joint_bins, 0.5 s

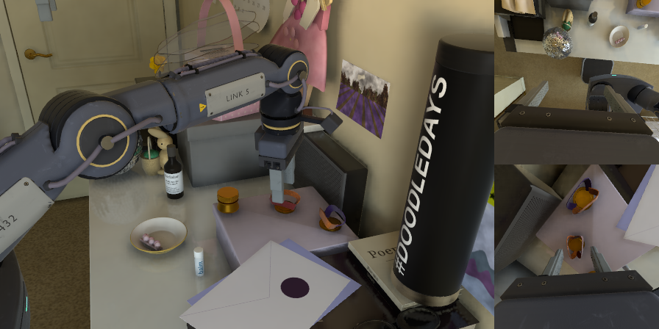R joints -32 74 -28 22 8 88 62, 643 59 126, 8 4 -100, -64 -76 -8, 53. L joints 16 -11 15 73 -19 115 -10, 280 349 410, 0 0 -100, 0 -100 0, 110. Torso joints 593. Camera 369 -568 539, 27 84 -48, 95 -31 0

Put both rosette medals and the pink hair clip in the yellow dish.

129 132 129 134 128 119 125 122 128 128 128 128 128 128 128 255 128
